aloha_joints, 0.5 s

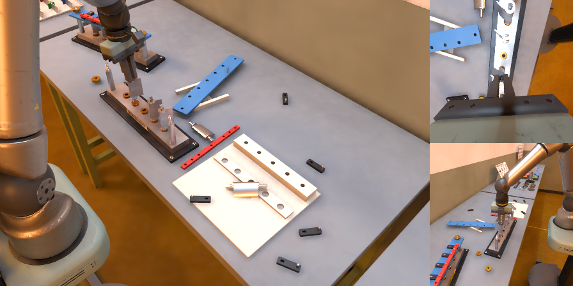R joints -31 21 5 108 -9 53 120, 431 258 142, 3 -9 -100, -98 -20 -1, 9. Torso joints 530. Camera 24 -570 782, 46 52 -72, 75 -66 -1
[-0.549, 0.366, 0.092, 1.888, -0.151, 0.925, 2.097, 0.08, 0.530]

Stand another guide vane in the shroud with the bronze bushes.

[-0.547, 0.377, 0.089, 1.893, -0.153, 0.908, 2.096, 0.00, 0.530]
